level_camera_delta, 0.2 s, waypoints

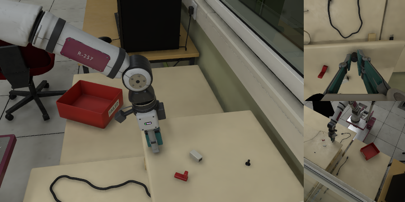R 5 585 567, 17 98 1, -7 0 100, 16. Camera 839, 0 60 80, 100 1 0

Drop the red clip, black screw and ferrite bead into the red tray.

R499491500500500500486
